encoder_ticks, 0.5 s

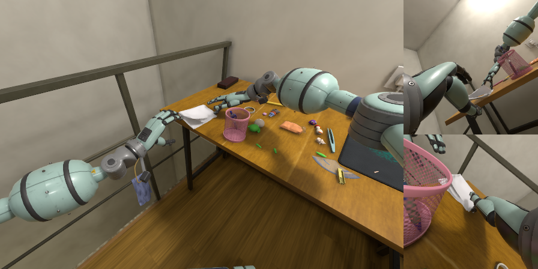R joints 91 28 -100 51 -46 49 125, 726 -147 740, 9 16 -98, 48 86 18, 11, tips 55 104 74, 22 107 124, 4 153 102, -18 145 97. L joints 49 50 -69 115 -50 -23 111, 587 69 779, 69 -54 -49, -38 30 -87, 72, tips 15 -4 125, 21 -91 126, 4 -91 125, -12 -91 122. Torso joints 164. Camera 131 -4 1121, 78 -3 -63, -4 -100 0
3084,2371,913,2632,1519,2601,3472,11,55,104,74,22,107,124,4,153,102,-18,145,97,2608,2622,1262,3356,1474,1781,3307,72,15,-4,125,21,-91,126,4,-91,125,-12,-91,122,164

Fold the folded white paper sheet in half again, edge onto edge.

3086,2368,909,2630,1517,2604,3475,12,56,104,74,19,107,123,4,153,102,-18,145,97,2435,2523,1456,3288,1145,1857,3503,72,15,-3,125,21,-90,126,4,-91,125,-12,-91,122,163
